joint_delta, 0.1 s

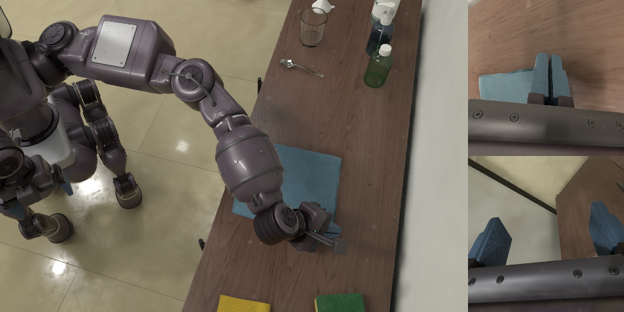R joints 135 35 -54 112 -83 112 -72, 587 75 955, 0 0 -100, 0 100 0, 94. L joints -46 142 79 50 -122 74 36, 905 599 837, 19 74 -65, 37 -66 -65, 2. Torso joints 10. Camera 1108 295 1691, -48 20 -85, 47 88 -5

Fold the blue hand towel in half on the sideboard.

L500500500500500500500526
